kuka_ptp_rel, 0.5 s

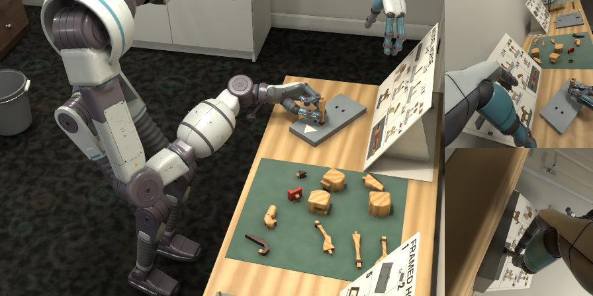R joints 38 12 -65 113 -59 -58 -10, 592 149 65, 92 -38 -14, 39 91 13, 0, tips 22 46 153, 24 70 155, 9 56 79. L joints 78 57 -37 94 94 -83 -17, 715 336 249, -21 -10 -97, -66 75 6, 119, tips 21 14 152, 30 -130 154, 6 -130 154. Torso joints 466. Camera 1038 -1330 1290, -35 66 -66, 91 41 -7

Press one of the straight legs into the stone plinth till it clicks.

R: PTP_REL {A1 -0.26, A2 0.07, A3 -0.03, A4 -0.63, A5 -0.65, A6 0.41, A7 0.82}
R: GRIP(0.1)
